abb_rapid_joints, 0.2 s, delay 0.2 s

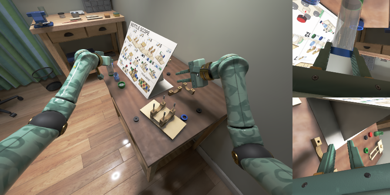R joints 53 15 -11 98 82 -102 -66, 660 -135 885, 51 61 -61, 59 26 76, 26. L joints 67 17 -19 63 37 -57 21, 829 273 867, 87 -8 -49, 9 100 0, 40. Torso joints 188. Base. Head 3 48. Camera 216 4 1219, 67 3 -74, 5 -100 0
T_ROB_R: MoveAbsJ [53.3,14.7,-10.6,97.6,82.2,-101.9,-66.5], vmax, fine, tool0;
T_ROB_R: g_MoveTo 25.7;
T_ROB_L: MoveAbsJ [67.0,16.7,-19.4,63.4,37.5,-57.5,20.7], vmax, fine, tool0;
T_ROB_L: g_MoveTo 39.7;
Set_torso [188.4];
Set_base [0.0,0.0,0.0];
Set_head [3.0,47.7];

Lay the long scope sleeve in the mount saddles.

T_ROB_L: MoveAbsJ [69.8,16.7,-18.5,65.5,39.5,-63.6,22.4], vmax, fine, tool0;
T_ROB_L: g_MoveTo 0.5;
Set_base [0.0,-0.1,0.0];
